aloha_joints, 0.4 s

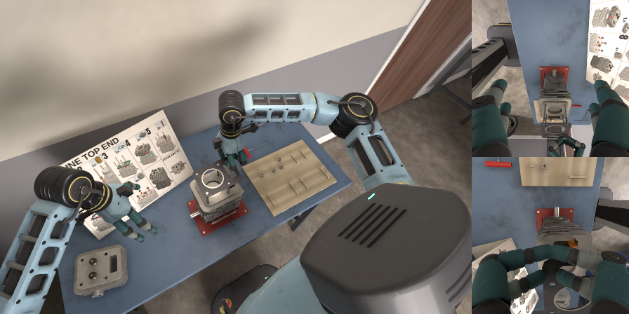R joints 99 22 -94 87 -77 90 64, 474 -41 249, -8 3 -100, -100 -1 8, 0, tips 19 -4 108, 19 6 107, -19 15 109, -19 -14 108. L joints 90 74 -74 114 -70 93 43, 415 257 304, 0 -31 -95, 100 1 -1, 112, tips 19 67 131, 19 -66 131, -19 -66 131, -19 66 131. Torso joints 728. Base. Camera 117 174 923, 45 -30 -84, -48 -88 6
[1.564, 1.297, -1.287, 1.989, -1.221, 1.616, 0.752, 1.00, 0.019, 0.067, 0.131, 0.019, -0.066, 0.131, -0.019, -0.066, 0.131, -0.019, 0.066, 0.131, 1.723, 0.380, -1.639, 1.512, -1.346, 1.572, 1.115, 0.00, 0.019, -0.004, 0.108, 0.019, 0.006, 0.107, -0.019, 0.015, 0.109, -0.019, -0.014, 0.108, 0.728, 0.000, 0.000, 0.000]

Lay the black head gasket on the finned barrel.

[1.564, 1.297, -1.287, 1.989, -1.221, 1.616, 0.752, 1.00, 0.019, 0.067, 0.131, 0.019, -0.066, 0.131, -0.019, -0.066, 0.131, -0.019, 0.066, 0.131, 1.713, 0.379, -1.645, 1.513, -1.355, 1.561, 1.115, 0.00, 0.019, 0.003, 0.102, 0.019, -0.005, 0.098, -0.019, 0.001, 0.099, -0.019, -0.001, 0.099, 0.728, 0.000, 0.000, 0.000]
